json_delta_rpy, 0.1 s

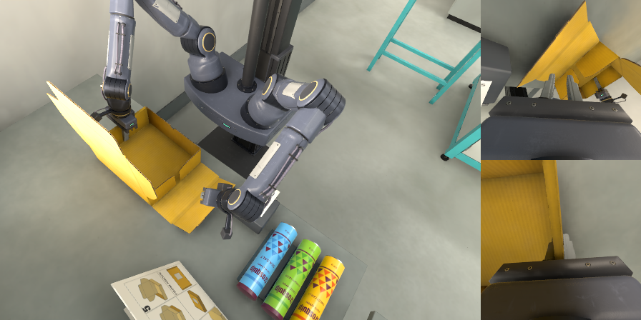R 499 -176 23, 17 -1 -99, -1 -100 1, 9. L 502 252 111, -8 -60 -80, 61 -66 44, 23. Base. Camera 785 490 927, -47 -26 -84, -62 78 11

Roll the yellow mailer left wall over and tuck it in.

{"right": {"grip": 0.00}, "left": {"position": {"x": -0.2, "y": 5.8, "z": -2.5}, "rotation": {"roll": 2.4, "pitch": -1.6, "yaw": -3.1}, "grip": 0.18}}
